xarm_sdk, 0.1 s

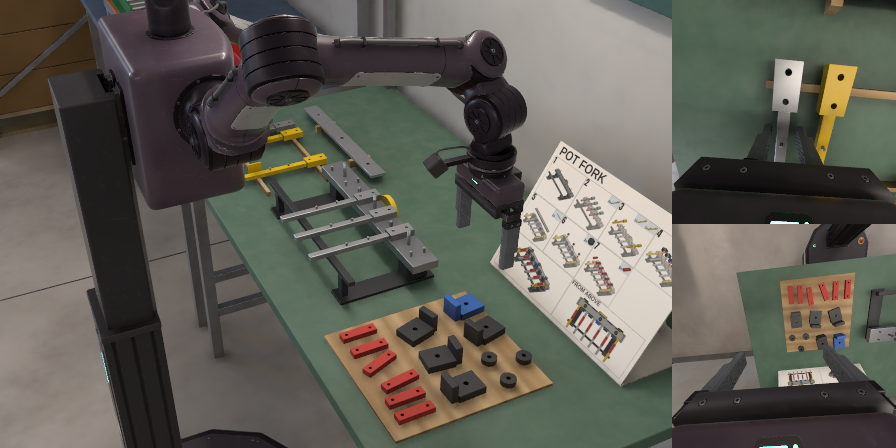R 383 -475 365, 0 0 -100, 0 100 0, 110. L 409 671 17, -1 0 -100, 2 -100 0, 33. Base. Camera -221 -1352 1084, 32 77 -55, 92 -40 -3
right.set_servo_cartesian([383.4, -474.6, 365.2, 180.0, -0.1, 180.0])
right.set_gripper_position(850)
left.set_servo_cartesian([408.6, 671.0, 16.9, 179.9, 0.4, 0.9])
left.set_gripper_position(252)
base.move(0.0, 0.0, 0.0)

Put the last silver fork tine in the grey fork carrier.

right.set_servo_cartesian([383.2, -474.4, 365.3, 179.9, -0.1, 180.0])
left.set_servo_cartesian([408.6, 671.0, 17.1, 179.9, 0.4, 0.9])
left.set_gripper_position(0)
base.move(0.0, 0.1, 0.0)
